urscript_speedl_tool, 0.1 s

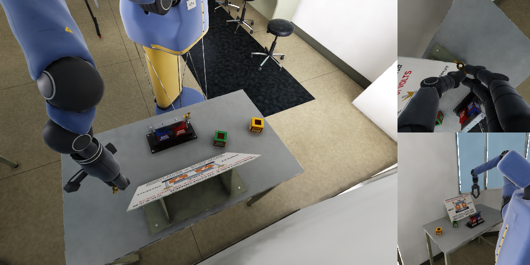R -235 559 181, -1 100 -1, -83 -1 55, 0, tips 0 -6 176, 15 10 178, -15 5 177. Base. Camera 783, 2 84 54, 100 -3 0

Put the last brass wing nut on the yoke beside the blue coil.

speedl(in_tool([-0.207, 0.110, 0.022, -0.03, 0.01, 0.50]), a=5)
rq_move(255)
set_thumb([0.000, 0.000, 0.000])
set_index([0.000, 0.000, 0.000])
set_middle([0.000, 0.000, 0.000])
set_base([0.000, 0.000, 0.00])
